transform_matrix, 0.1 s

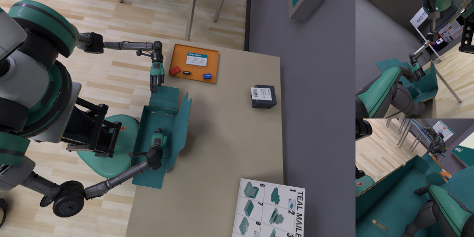R 445 -27 793, 2 5 -100, -8 100 5, 96, tips 14 -17 120, 24 104 125, 6 106 125, -10 40 66, -21 39 60. L 377 252 872, 11 -65 -75, -12 74 -66, 64, tips 14 -7 124, 23 -86 125, 6 -86 125, -10 -40 66, -21 -39 60. Base. Camera 538 -208 1756, -1 33 -94, 98 17 5
right matrix: -0.997 -0.077 0.016 0.445 -0.076 0.996 0.051 -0.027 -0.020 0.049 -0.999 0.793; gripper: 0.096; thumb: 0.014 -0.017 0.120; index: 0.024 0.104 0.125; middle: 0.006 0.106 0.125; ring: -0.010 0.040 0.066; little: -0.021 0.039 0.060
left matrix: -0.986 -0.122 0.112 0.377 -0.166 0.742 -0.650 0.252 -0.004 -0.659 -0.752 0.872; gripper: 0.064; thumb: 0.014 -0.007 0.124; index: 0.023 -0.086 0.125; middle: 0.006 -0.086 0.125; ring: -0.010 -0.040 0.066; little: -0.021 -0.039 0.060
base: 0.000 0.000 0.000

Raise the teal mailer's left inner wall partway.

right matrix: -0.997 -0.080 0.001 0.443 -0.080 0.997 0.005 -0.032 -0.001 0.004 -1.000 0.780; gripper: 0.092; thumb: 0.015 -0.016 0.121; index: 0.024 0.106 0.124; middle: 0.007 0.100 0.128; ring: -0.010 0.040 0.067
left matrix: -0.986 -0.140 0.089 0.378 -0.165 0.827 -0.538 0.215 0.002 -0.545 -0.838 0.906; gripper: 0.062; thumb: 0.015 -0.008 0.125; index: 0.023 -0.085 0.125
